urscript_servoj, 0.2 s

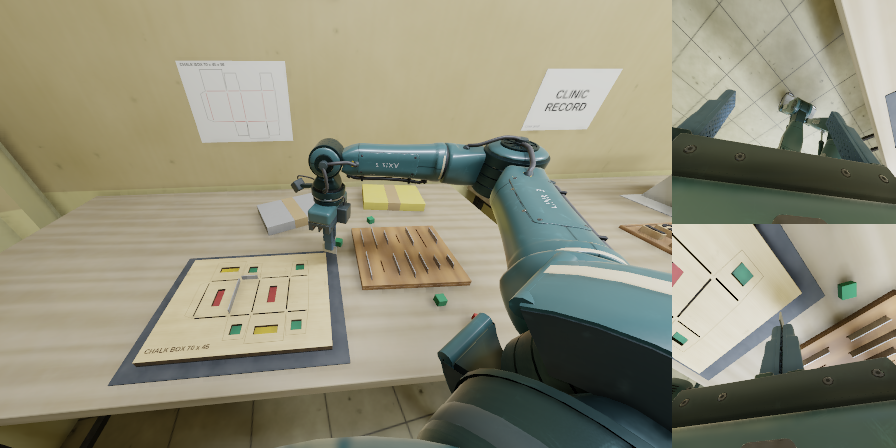R joints 102 56 -99 104 -84 90 12, 455 -273 82, 0 -1 -100, 57 -82 1, 1. L joints 77 80 -60 118 -84 106 -125, 360 369 127, 0 0 -100, 30 -95 0, 110. Torso joints 331. Base. Head -34 35. Camera 102 -50 426, 68 -46 -57, -56 -83 0
servoj([1.7777, 0.9820, -1.7289, 1.8084, -1.4614, 1.5652, 0.2071]) # right
rq_move(253) # right
servoj([1.3505, 1.3960, -1.0545, 2.0586, -1.4661, 1.8516, -2.1732]) # left
rq_move(0) # left
set_torso([0.331])
set_base([0.000, 0.000, 0.0000])
set_head([-0.5982, 0.6027])

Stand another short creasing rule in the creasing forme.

servoj([1.7395, 0.8593, -1.7039, 1.8013, -1.4610, 1.5400, 0.0442]) # right
rq_move(255) # right
set_base([0.000, 0.000, -0.0004])
